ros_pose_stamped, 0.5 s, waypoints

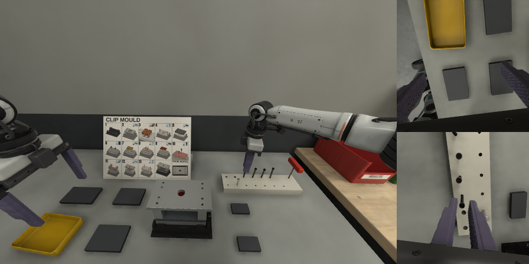R 573 -214 100, 0 0 -100, -96 27 0, 19. L 394 385 179, 0 0 -100, 100 -4 0, 128. Base. Camera 160 0 526, 86 -1 -51, -1 -100 0
right_pose: {position: {x: 0.5733, y: -0.2135, z: 0.1003}, orientation: {x: -0.602, y: 0.798, z: 0.000, w: 0.000}}
right_gripper: {position: 0.0195}
left_pose: {position: {x: 0.3939, y: 0.3849, z: 0.1793}, orientation: {x: 0.719, y: 0.694, z: 0.000, w: 0.003}}
left_gripper: {position: 0.1280}
base: {forward: 0.0000, left: 0.0000, turn_left: 0.000}

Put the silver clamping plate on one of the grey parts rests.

right_pose: {position: {x: 0.5738, y: -0.2147, z: 0.1486}, orientation: {x: -0.602, y: 0.798, z: 0.000, w: 0.001}}
left_pose: {position: {x: 0.4039, y: 0.2511, z: 0.1860}, orientation: {x: 0.720, y: 0.694, z: 0.000, w: 0.002}}
base: {forward: 0.0001, left: 0.0000, turn_left: 0.000}
